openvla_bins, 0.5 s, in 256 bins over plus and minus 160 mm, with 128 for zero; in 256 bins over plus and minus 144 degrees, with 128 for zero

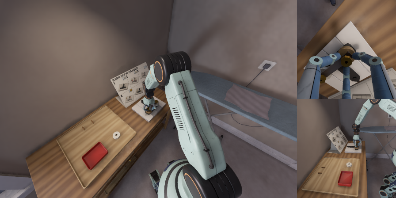R 4 81 870, 0 66 75, -93 -28 25, 36, tips 0 -26 146, 23 13 147, -23 13 147. Base. Camera 790, 0 -66 -75

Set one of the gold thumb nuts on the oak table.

128 128 128 128 147 150 65 128 128 128 128 128 128 128 128 128 128 128 128
